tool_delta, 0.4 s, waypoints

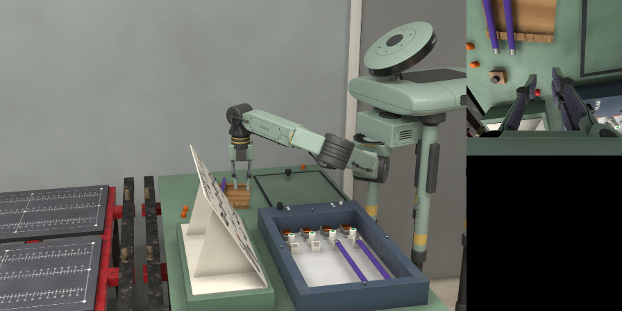R 14 734 1882, 1 100 0, 100 -1 -1, 28. Base. Camera 1675, -1 32 95, 100 2 0

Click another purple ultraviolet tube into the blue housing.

R634439517501500505500 B500500500
